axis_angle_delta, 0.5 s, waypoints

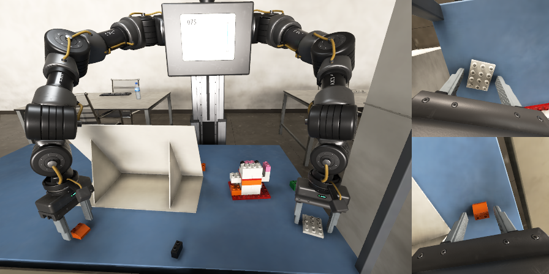R 607 -368 30, 0 0 -100, 96 -28 0, 56. L 608 263 15, 0 0 -100, -41 -91 0, 69. Base. Camera 996 -26 436, -92 1 -38, 2 100 -2

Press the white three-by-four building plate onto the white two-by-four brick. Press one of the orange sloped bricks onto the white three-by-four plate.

right position: 0.0 0.0 -1.1; rotation: -1.00 0.08 0.03 0.5
left position: 0.0 0.0 -0.2
base: 0.0 0.0 0.0
